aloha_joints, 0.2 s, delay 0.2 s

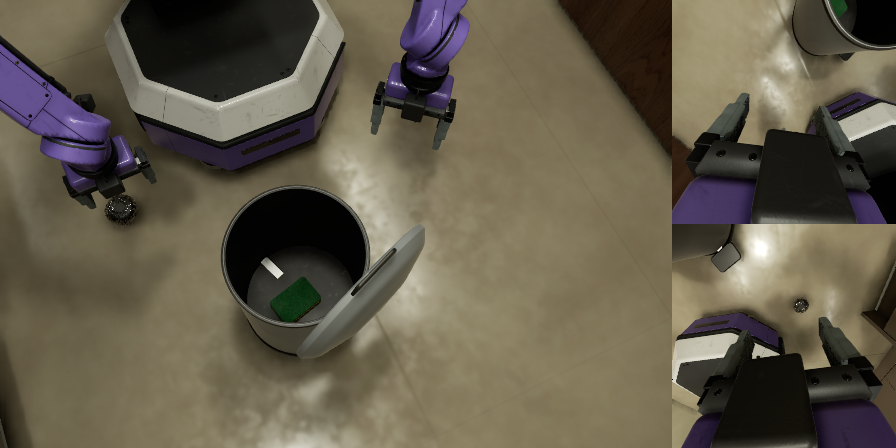R joints 137 30 3 124 -52 -35 48, 364 -296 379, -10 -1 -99, 3 -100 1, 94. L joints 136 9 14 112 -24 -23 -4, 485 171 422, 14 -11 -98, -64 -77 0, 94. Torso joints 304. Camera 862 -158 1278, -30 17 -94, 42 91 3
[2.370, 0.155, 0.236, 1.950, -0.415, -0.397, -0.071, 1.00, 2.393, 0.519, 0.052, 2.170, -0.909, -0.606, 0.835, 1.00, 0.304]

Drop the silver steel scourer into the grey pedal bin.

[2.362, 0.153, 0.235, 1.946, -0.417, -0.392, -0.073, 1.00, 2.044, 0.298, -0.090, 2.093, -1.313, -0.111, 1.034, 1.00, 0.306]
